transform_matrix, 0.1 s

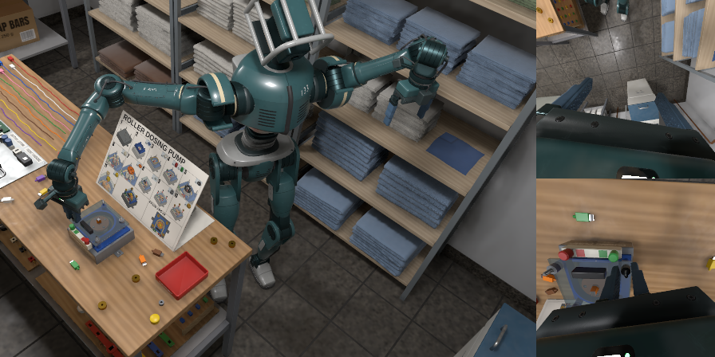R 119 -696 963, 0 0 -100, -76 -65 0, 20. L 397 232 1390, 0 0 -100, 0 100 0, 110. Base. Camera 1167 -655 2206, -59 36 -72, 40 91 12
right matrix: 0.646 -0.763 -0.003 0.119 -0.763 -0.646 -0.001 -0.696 -0.001 0.003 -1.000 0.963; gripper: 0.020
left matrix: -1.000 -0.001 -0.002 0.397 -0.001 1.000 -0.001 0.232 0.002 -0.001 -1.000 1.390; gripper: 0.110
base: 0.000 0.000 0.000

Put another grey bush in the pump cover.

right matrix: 0.646 -0.763 -0.003 0.119 -0.763 -0.646 -0.002 -0.696 0.000 0.004 -1.000 0.963; gripper: 0.030
